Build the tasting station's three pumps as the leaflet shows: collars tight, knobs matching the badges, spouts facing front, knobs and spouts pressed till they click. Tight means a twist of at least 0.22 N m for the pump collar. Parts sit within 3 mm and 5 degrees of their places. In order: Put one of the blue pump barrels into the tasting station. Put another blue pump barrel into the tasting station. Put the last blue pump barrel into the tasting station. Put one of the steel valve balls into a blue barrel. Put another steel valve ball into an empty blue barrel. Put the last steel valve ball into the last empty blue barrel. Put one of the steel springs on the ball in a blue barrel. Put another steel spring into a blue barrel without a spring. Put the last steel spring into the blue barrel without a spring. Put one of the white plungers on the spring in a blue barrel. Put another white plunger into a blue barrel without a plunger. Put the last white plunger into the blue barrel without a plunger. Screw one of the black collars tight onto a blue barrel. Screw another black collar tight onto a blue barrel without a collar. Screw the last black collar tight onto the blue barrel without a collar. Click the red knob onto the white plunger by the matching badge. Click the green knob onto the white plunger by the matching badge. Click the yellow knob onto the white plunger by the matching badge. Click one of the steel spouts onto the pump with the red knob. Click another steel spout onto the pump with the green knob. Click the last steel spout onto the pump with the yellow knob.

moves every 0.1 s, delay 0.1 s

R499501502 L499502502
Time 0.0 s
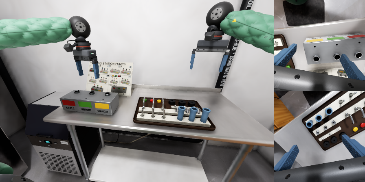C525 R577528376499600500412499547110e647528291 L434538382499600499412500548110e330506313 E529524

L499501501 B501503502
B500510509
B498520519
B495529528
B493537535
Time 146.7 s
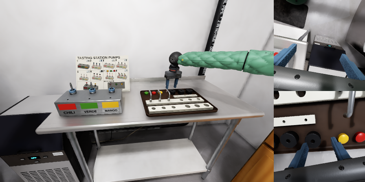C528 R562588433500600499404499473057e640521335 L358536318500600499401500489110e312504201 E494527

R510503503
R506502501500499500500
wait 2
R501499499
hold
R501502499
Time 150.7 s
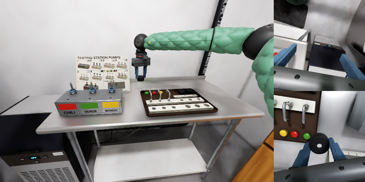C528 R500561417500600499411499454046e606502348 L358537318500600499401500489110e313504201 E494527

R451485485500494501500e457494512
R450486485500494501500e456495511
R451488486500495500500e454497511
R451489485500495500500e453498510
R450490485500495501500e452498509
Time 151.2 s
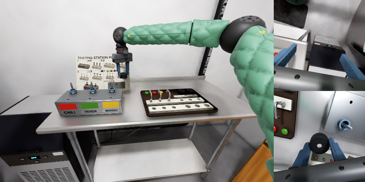C528 R472553409500600499417499445046e585497353 L358536318500600499401500489110e314503201 E494527

R450492486500495501500e452500507
R450492486501495500500e449501506
R450494485501495500500e449503505
R449495484500495501500e447504504
R450497485500495501500e448505502
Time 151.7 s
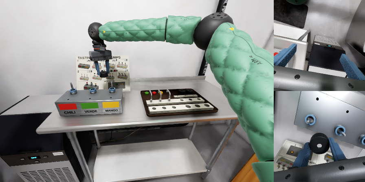C528 R441550401501600499423500436046e556495355 L358537318500600499401500489110e314503201 E494527

R450498485500496501500e446506500
R454499486501496500500
R459501488501496500500
R464502489500497501500
R469503490500498501500
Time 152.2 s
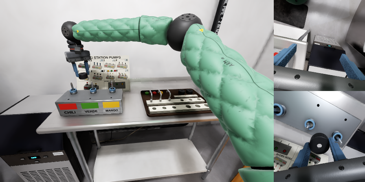C528 R417550394501600499428500431046e537496354 L359537318500600499401500489110e315503201 E494527

R474503491500498500500
R481502493500498500500
R486501495e477506496
R491501496501499501500
R495499497
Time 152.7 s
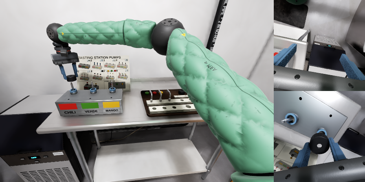C528 R403552391500600498430499428046e523498352 L359537318500600499401500489110e315502201 E494527

hold
hold
hold
R501506499
R501513499
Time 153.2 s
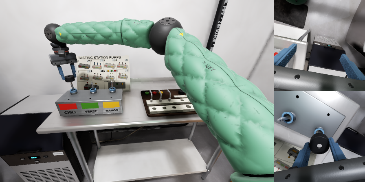C528 R402553390500600499431499428046e523499352 L359537318500600499401500489110e315502201 E494527

R502516499
R502516499
R502515499
R502514499
R502512499
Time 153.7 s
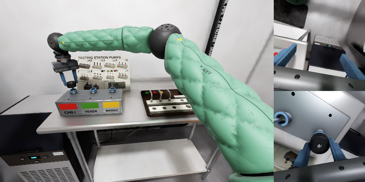C528 R402563390500600499431499428046e523504355 L359536318500600499401500489110e315503201 E494527

R502510499
R501508499
R501507499
hold
R502500499
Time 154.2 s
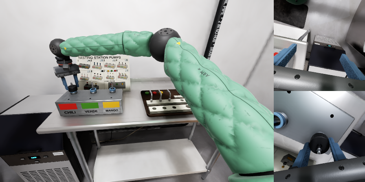C528 R402568390500600499431499428046e524506356 L359537318500600499401500489110e315503201 E494527

hold
hold
R501502499
R501506499e489506500
R501507499
R501504499500504500500
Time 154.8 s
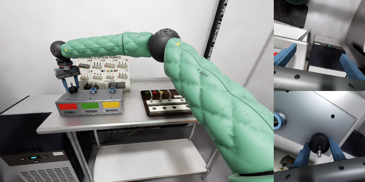C528 R402570390500600499431499428046e523506356 L359537318500600499401500489110e315503201 E494527

R501502499500523500500
R501501499500543500500
R501501499500552500500e487491492
R501501499500554500500
R501501499500554500500
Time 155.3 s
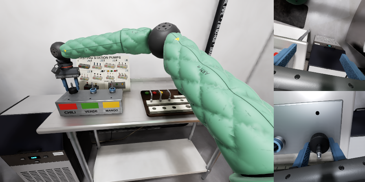C528 R401571390499600499401499484046e522502354 L359537318500600499401500489110e315503201 E494527

R501501499500555500500e485489490
R501501499500554500500
R501501499500554500500e484489488
R501501499500555500500
R502501499500554499500
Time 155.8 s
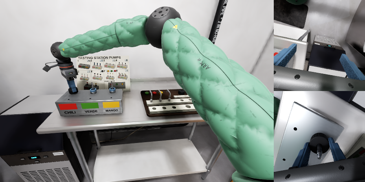C528 R400571390498600500437499577046e518492348 L359537318500600499401500489110e315502201 E494527

R502501499500554499500e480489486
R502501499500554499500
R502501499500555499500
R502501499500554500500e478491484
R502501499501554500500
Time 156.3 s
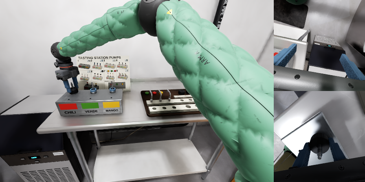C528 R399571391499600500535500594045e513483340 L359537318500600499401500489110e315502201 E494527

R502501499500554499500
R502501499500555499500e474494482
R502501499500554499500
R501501499501551499500e481501490
R502501499501548499500e487506497
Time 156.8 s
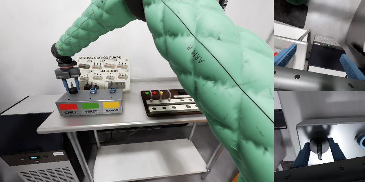C528 R400571392500600501598500518045e504475328 L359537318500600499401500489110e315502202 E494527

R502501499500547499500e489508500
R502501499500548499500e491509503
R501501499500547500500e491509503
R501501499500548500500e490509502
R501501499499547500500e492510504
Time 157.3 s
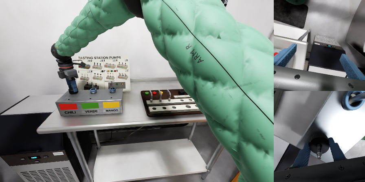C528 R401571392501600501574500433045e503473326 L359537318500600499401500489110e315502202 E494527

R501501499499546500500e495511507
R501501499500545500500e493510505
R501501499500531500500
R501501499500512500500
hold
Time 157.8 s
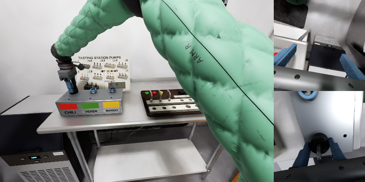C528 R401571392501600500512500401045e502473326 L359537318500600499401500489110e315502202 E494527

hold
R501501499500500500515
R501501499500500500512
hold
hold
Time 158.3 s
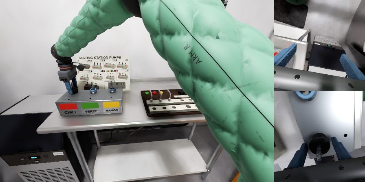C528 R401572392501600500511499401060e502473325 L359537318500600499401500489110e315502201 E494527

R502497498500491500500e503515516
R502498498499470500500e522533540
R502499499499453500500e529546551
R502499502500447500500
R501498500500446501500
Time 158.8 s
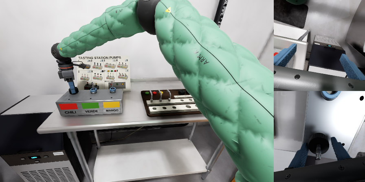C528 R401572392501600499559499419057e512482338 L359537318500600499401500489110e315502201 E494527

R500498496500447501500
R501498497501447500500
R501498498501446500500
R502499500500446500500
R502500500499446500500
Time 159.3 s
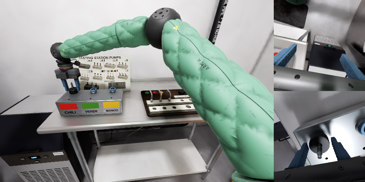C528 R400572391501600501600499509057e519493348 L359537318500600499401500489110e315503201 E494527

R501499499500447500500
R501498499500447500500e496522509
R501498498500447500500
R501498498500447500500
R501499499500446500500
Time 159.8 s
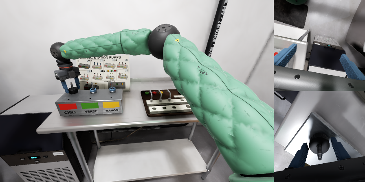C528 R399572390500600501543499590057e522503354 L359537317500600499401500489110e315503201 E494527

R501499500500447501500e495520507
R502499499500447500500
R501498498500446500500
R501499499500447500500
R502499499500446500500
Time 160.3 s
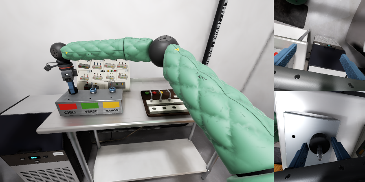C528 R400572389499600500444499583057e524512358 L359537318500600499401500489110e315503201 E494527

R501499499500447500500e493516503
R501499499500447500500
R501498498500446500500
R501499499500445500500
R501498499500447500500
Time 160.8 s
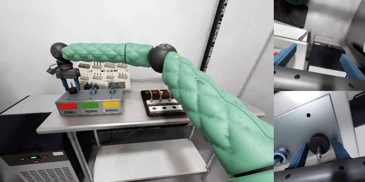C528 R401572389499600499400499494057e525519361 L359536318500600499401500489110e315502201 E494527

R501499499500447500500e490514502
R502499499500454500500
R502498499500475500500
hold
hold
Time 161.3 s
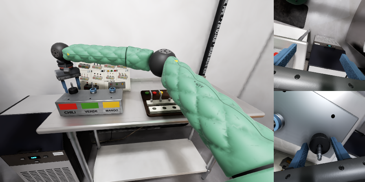C528 R402572390500600499430499429057e525524362 L359537317500600499401500489110e315503201 E494527

R501498498500501500486
hold
R501499499
hold
R501499499500501500500
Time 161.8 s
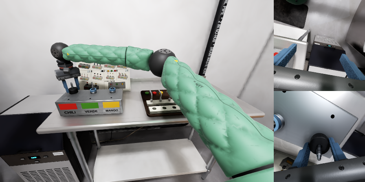C528 R402572390500600499429499430047e525524362 L359536318500600499401500489110e315503201 E494527

R501499499500518500500
R501499499500540500495
R501499499501552500500e491493496
R501499499501553500500
R501499499500555500500
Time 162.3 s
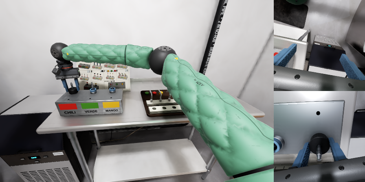C528 R401572390499600499400499494047e524520361 L359537318500600499401500489110e315503201 E494527

R501499500500554500500e491492495
R501499499500554500500
R502499499500555500500
R502499499500553500500
R502499499500553499500e489491493
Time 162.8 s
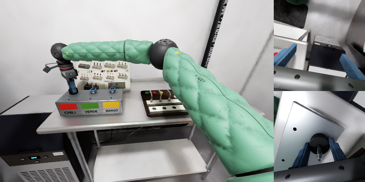C528 R400572389499600500444499583047e524513359 L359537318500600499401500489110e315503201 E494527

R502499499500554499500
R502499499500555500500
R502499499500555500500
R502499499500554499500e488489491
R502499499500555499500
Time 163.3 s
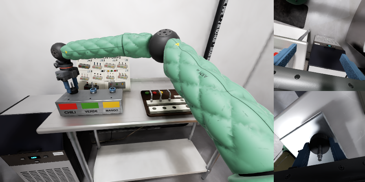C528 R399572390499600501533500594047e523507356 L359536318500600499401500489110e315502201 E494527

R502499499500554500500
R502499499500555500500
R502499498500554499500e485488489
R502499498500554499500
R502499498500555499500
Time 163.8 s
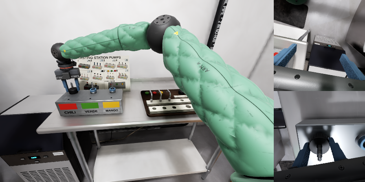C528 R400572391500600501598500518047e520497350 L359537318500600499401500489110e315502201 E494527

R502499498500553499500
R501499498500553499500
R501499498500553499500e479489485
R501499498500555499500
R501499498500554499500
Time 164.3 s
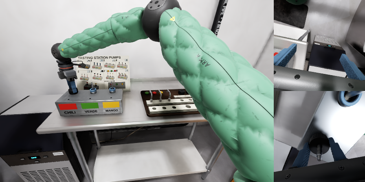C528 R401572392501600500557499418047e514485341 L359536318500600499401500489110e315503201 E494527

R501499498500552499500
R501499498500536500500
R501499498500513500500
hold
hold
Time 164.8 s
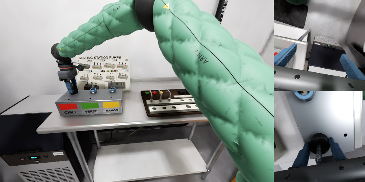C528 R401572391501600500508500400047e511480336 L359537318500600499401500489110e315502201 E494527

R501499499500500500514
R501499499500500500511
hold
hold
R502497499500491500500
R502497498500470500500
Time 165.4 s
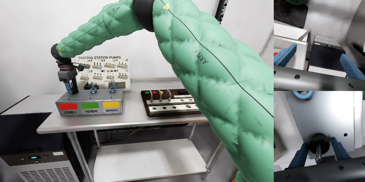C528 R401573391501600500508499400058e511480336 L359537318500600499401500489110e315502201 E494527

R502498499500454500500
R502499500500449500500
R501499499500447500500
R501499499500447500500e501525516
R501499499500447500500
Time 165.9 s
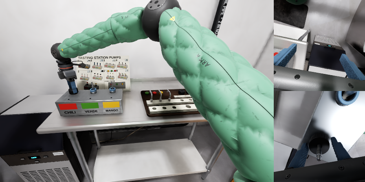C528 R401572392501600500577499437058e516488344 L359537318500600499401500489110e315502201 E494527

R501498499500448500500
R502498499500448500500
R502499499500449500500e498523511
R501499499500447501500
R501498498500447500500
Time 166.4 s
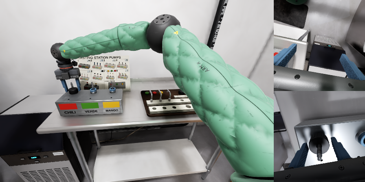C528 R400572391501600501595499531058e520497351 L359536318500600499401500489110e315502201 E494527

R501498499500447500500
R501499499500447500500e495521508
R501500499500447500500
R501498498500447500500
R501498498500448500500
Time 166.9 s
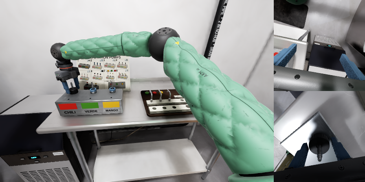C528 R400572390500600501523499597058e523506356 L359536318500600499401500489110e315502201 E494527

R501498499500448500500
R501499499500449500500e493518505
R502499500500449500500
R502498499500447500500
R501499499500448500500
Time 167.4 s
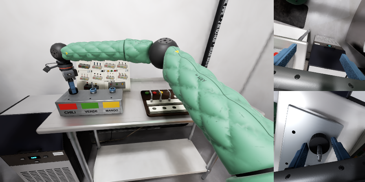C528 R400572389499600500430499571058e524515359 L359537318500600499401500489110e315503201 E494527

R501498499500447500500e491516503
R501499499500448500500
R501498498500447500500
R502499498500447500500
R501498499500447500500e491512501
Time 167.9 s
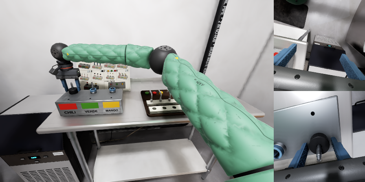C528 R401572390499600499405499469058e525523362 L359536318500600499401500489110e315503201 E494527

R501498499500448500500
R501498498500455500500
R501499499500477500500
hold
hold
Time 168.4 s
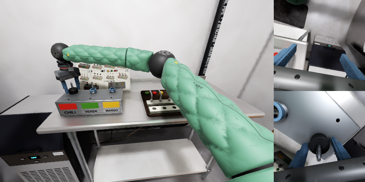C528 R401572391500600499449499414058e525525362 L359536317500600499401500489110e315503201 E494527

R502498499
R502498499500500500486
hold
hold
hold
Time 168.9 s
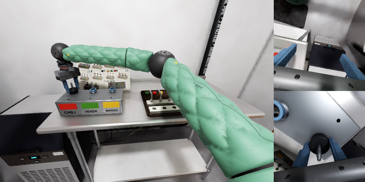C528 R402572391500600499448499414047e525525362 L359536317500600499401500489110e315503201 E494527

R501499499500509500500
R501499499500530500495
R501499499501547500500
R501499499500553500500e492493496
R501499499500555500500
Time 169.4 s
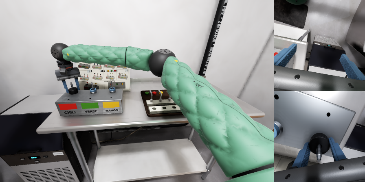C528 R401572390500600499413499451047e525524362 L359536318500600499401500489110e315503201 E494527

R501499499501553500500
R501499499500553500500
R501499499500554500500
R502499499500554500500e490491495
R502499499500555500500
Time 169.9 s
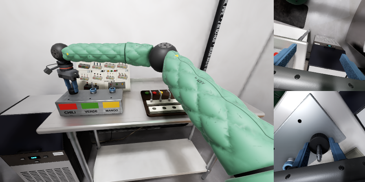C528 R400573389499600500413499549047e524518360 L359537318500600499401500489110e315503201 E494527

R502499499500555499500
R502499499500555499500
R502499499500554500500
R502499499500555500500e489490493
R502499499500555500500
